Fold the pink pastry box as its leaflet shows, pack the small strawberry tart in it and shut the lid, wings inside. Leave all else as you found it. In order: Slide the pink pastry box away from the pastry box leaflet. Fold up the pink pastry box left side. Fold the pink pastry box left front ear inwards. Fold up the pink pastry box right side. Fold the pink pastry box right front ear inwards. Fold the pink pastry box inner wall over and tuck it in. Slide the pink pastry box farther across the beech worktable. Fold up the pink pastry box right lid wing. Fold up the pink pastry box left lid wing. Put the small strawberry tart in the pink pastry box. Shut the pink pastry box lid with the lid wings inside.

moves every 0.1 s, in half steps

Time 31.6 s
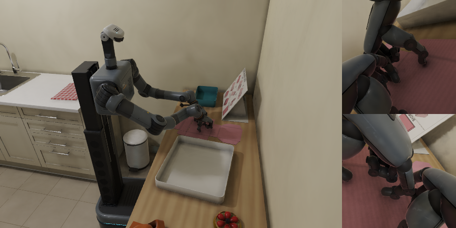C532 R549747596500600506593498537044t517505620i527587621m506544575r487540567e475679514 L544742610514598488431518570028t517485608i527423609m506456575r487460567e442704668

L527466542472512475500
L541478544474522477500
Rt501501500 L515488550481512482500
L471496558488494490500
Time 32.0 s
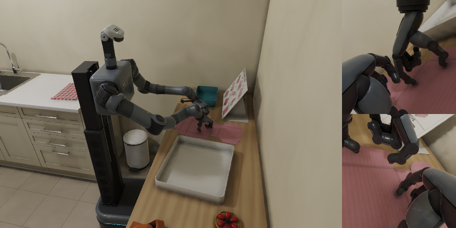C532 R550747596500600506593498537044t517505620i527586621m506544575r487540567e475679514 L548735619528591469443542571028t517485608i527423609m506456575r487460567e440700676

L434504561491486494500
L423504557491486494500
Ri500498500 L429508546492492497500
L438510527496496497500
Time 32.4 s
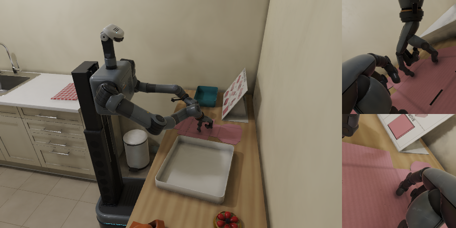C532 R549747596500600506593498537044t517505620i527587621m506544575r487540567e475679514 L532735631536587466439549563028t517485608i527423609m506456575r487460567e419699680

Rt501502501 L455508492498498500500
L471506458
L488504443
L500504443
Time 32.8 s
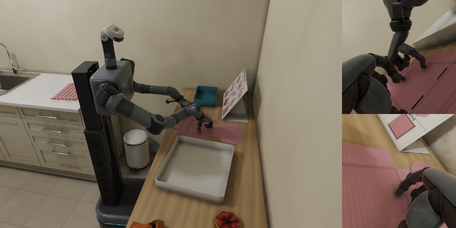C532 R549747596499600506593499537043t517506620i527587621m506544575r487540567e475679514 L524735625536587466439550562028t517485608i527423609m506456575r487460567e412700679

Ri500498501 L516502448
L529504452
Ri500499501 L540504460
L546504470
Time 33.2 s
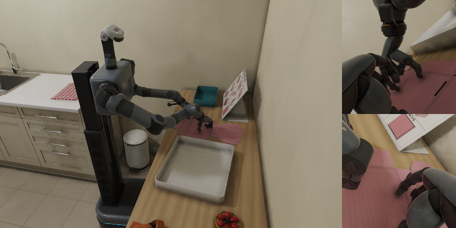C532 R549747596499600506593498537043t517506621i527586622m506544575r487540567e475679514 L529735614536587466439550562028t517485608i527423609m506456575r487460567e417704674

Rt502501499 L552504485
Rt502500499 L551504497
L536504503
hold
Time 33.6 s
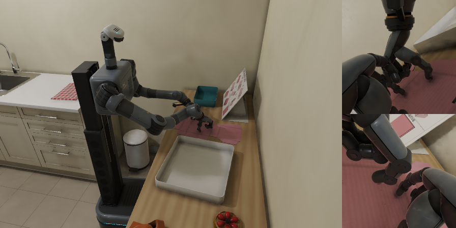C532 R549747596500600506593498537044t517505620i527586622m506544575r487540567e475679514 L537736612536587466439549562028t517485608i527423609m506456575r487460567e426705672

Ri500501500 L485504503
L462502505
L457490514
Rt502501501 L465472522500502502500
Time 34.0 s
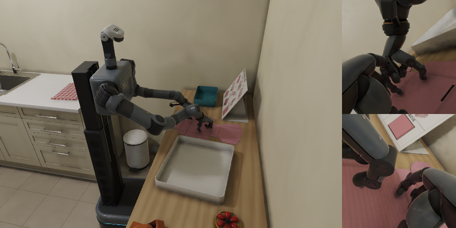C532 R549747596500600506593498537044t517505619i527587621m506544575r487540567e475679514 L531734613537587466439550562028t517485608i527423609m506456575r487460567e419704673

L494456521508510510500e509480528
L523448516517518517500
L529464509514514515500
L517488505
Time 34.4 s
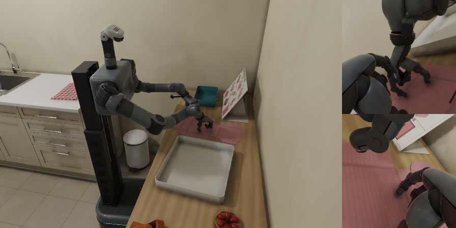C532 R549747596499600506593498537043t517505620i527586621m506544575r487540567e475679514 L531724617527592471441539571028t517485608i527423609m506456575r487460567e426700679

Ri500501500
L504502503500500500500
L508504503502502500500
Ri500501501 L534510512506506503500
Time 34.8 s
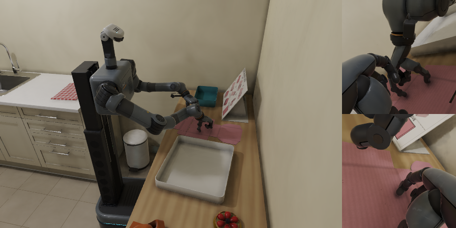C532 R549747596499600506593499537043t517506620i527587621m506544575r487540567e475679514 L531724617526592471442539571028t517485608i527423609m506456575r487460567e426699680

L566516526509514508500
L594518540512520510500
L606522546514522511500
Rt501500501 L598534540515520509500
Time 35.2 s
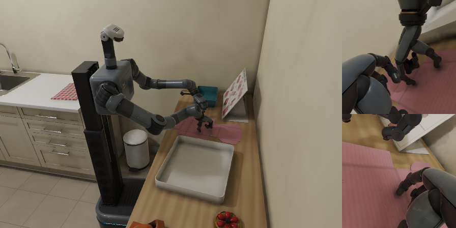C532 R549747596500600506593498537043t517506620i527587622m506544575r487540567e475679514 L547728625517596477450529582028t517485608i527423609m506456575r487460567e447694680

Ri500502500 L582550529513518508500
L558568515511514506500
Rt501499500 L538578505508508503500
L522574500506504503500
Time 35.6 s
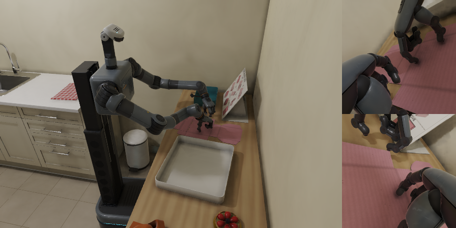C532 R549747596499600506593499537043t517506620i527587621m506544575r487540567e475679514 L560740628510598482458520588028t517485608i527423609m506456575r487460567e464690671

L514558499504504501500
Ri500503500 L508534499
L504518499
L501516494
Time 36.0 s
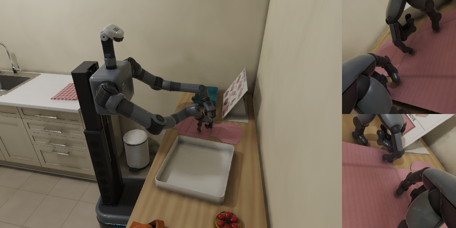C532 R549747596499600506593498537043t517506620i527587621m506544575r487540567e475679514 L561746628510598484460519590028t517484607i527423609m506456575r487460567e467690668

Ri500502501 L497514483
L494514477
Rt502499501 L494512477496500501500
L495506481492500499500t502500501
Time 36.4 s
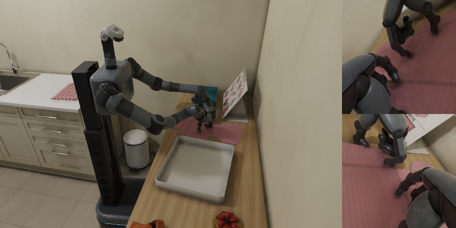C532 R549747596500600506593498537043t517506620i527586622m506544575r487540567e475679514 L560746625510598484460519590029t514485608i527423609m506456575r487460567e466691668

Ri500503500 L495502481488500498500
R498534498500500500500t502499500i500504500 L496492479488498498500t505499500
R497534495 L496482475488498498500t507498500
Ri500505500 L491478474488494498500t508497499
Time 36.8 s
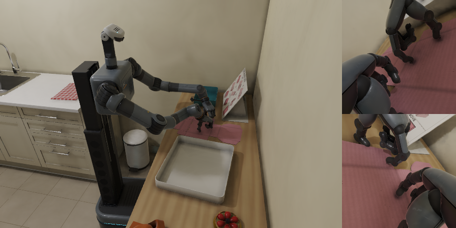C532 R550747596499600506593498537044t516504620i527586621m506544575r487540567e475679514 L559743624513597478460525588031t513487609i527423609m506456575r487460567e463692669

R497532495 L484480475486490497500t509497499
Ri501506501 L486492477490492498500t510496499
R499532496t504501501 Lt510496499
Lt511497499
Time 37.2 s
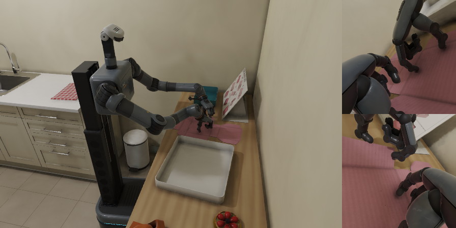C532 R549747596500600506593498537044t515504620i527585621m506544575r487540567e475679513 L558739623517595474458531585029t514485607i527423609m506456575r487460567e459694671

L497512485t511497499
R500534498t505501500i501507500 Lt511498499
hold
Rt505501500i501507500 Lt503499500
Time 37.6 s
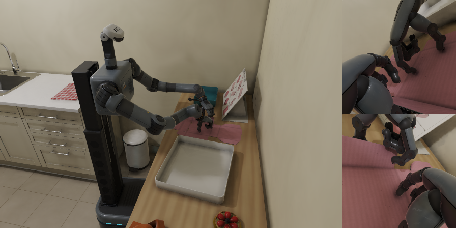C532 R549747596499600506593498538044t516505620i527587622m506544575r487540567e475679514 L557740621516595473458531585027t523483607i527423609m506456575r487460567e459694671

Ri501507500 L502504500t502500500
R500532498 Lt501500500
L507498497504500503500
L511492494507504505500t499501501
